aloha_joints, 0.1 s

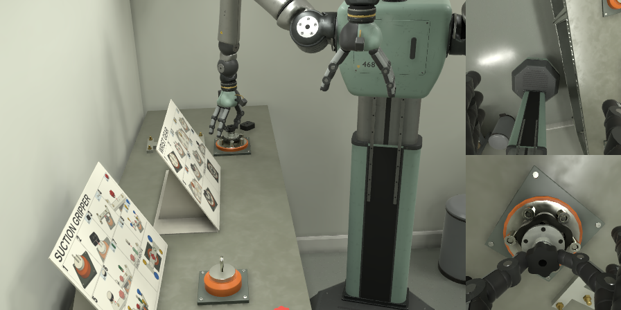R joints 27 132 -133 119 7 8 94, -110 -569 88, 0 0 -100, 86 -51 0, 25, tips 0 -23 144, 23 79 145, 0 20 146, -23 78 145. L joints 147 -4 -121 85 -60 60 -91, 482 -55 452, 0 0 -100, 0 -100 0, 126, tips 0 76 145, 23 -74 147, 0 -74 147, -23 -74 147. Torso joints 822. Base. Camera 1693 52 826, -86 -30 -41, -30 95 -5
[2.567, -0.064, -2.113, 1.482, -1.050, 1.043, -1.595, 1.00, 0.000, 0.076, 0.145, 0.023, -0.074, 0.147, 0.000, -0.074, 0.147, -0.023, -0.074, 0.147, 0.466, 2.306, -2.316, 2.077, 0.124, 0.140, 1.648, 0.20, 0.000, -0.023, 0.144, 0.023, 0.079, 0.145, 0.000, 0.020, 0.146, -0.023, 0.078, 0.145, 0.822, 0.000, 0.000, 0.000]

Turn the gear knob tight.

[2.567, -0.064, -2.113, 1.482, -1.051, 1.043, -1.594, 1.00, 0.000, 0.076, 0.145, 0.023, -0.074, 0.147, 0.000, -0.074, 0.147, -0.023, -0.074, 0.147, 0.543, 2.353, -2.314, 2.077, 0.033, 0.141, 2.120, 0.08, 0.000, -0.007, 0.138, 0.023, 0.079, 0.144, 0.000, -0.004, 0.136, -0.023, 0.079, 0.145, 0.822, 0.000, 0.000, 0.000]
